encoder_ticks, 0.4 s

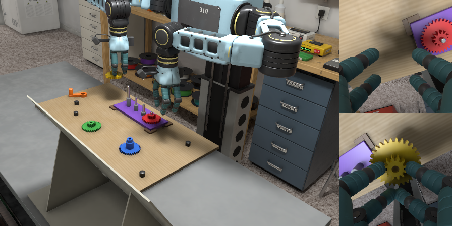R joints 99 54 -96 133 -85 88 18, 346 -153 130, 0 0 -100, -51 -86 0, 20, tips 19 -18 130, 19 18 131, -19 5 130, -19 -5 130. L joints 91 47 -92 125 -91 90 -35, 376 132 114, 2 3 -100, -39 -92 -3, 37, tips 19 27 131, 19 -27 131, -19 -26 131, -19 26 131. Torso joints 728. Base. Camera 1020 806 608, -61 -62 -49, -73 68 4
3174,2668,957,3557,1076,3046,2256,20,19,-18,130,19,18,131,-19,5,130,-19,-5,130,3089,2585,1003,3471,1010,3071,1651,37,19,27,131,19,-27,131,-19,-26,131,-19,26,131,728,0,0,2048

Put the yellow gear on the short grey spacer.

3173,2396,991,3427,1106,3043,2370,5,19,-6,126,19,-1,123,-19,-10,121,-19,10,121,3098,2736,1002,3450,1027,3068,1098,37,19,26,131,19,-26,131,-19,-27,132,-19,26,131,729,0,0,2048
